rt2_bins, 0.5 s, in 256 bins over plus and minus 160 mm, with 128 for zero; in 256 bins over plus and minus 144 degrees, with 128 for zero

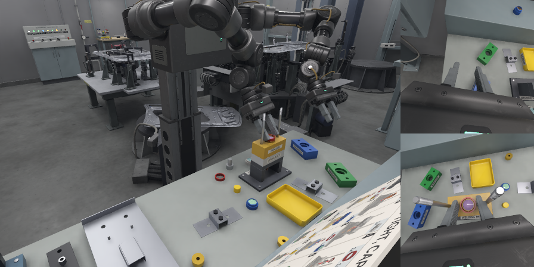R 533 -75 167, 62 4 -79, 7 -100 0, 41. L 583 242 156, 69 -13 -71, -18 -98 0, 37. Base. Camera 953 -681 528, -71 54 -45, 61 79 -2

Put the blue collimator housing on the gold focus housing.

0 114 127 141 128 128 128 160 117 119 116 128 127 125 78 128 128 128
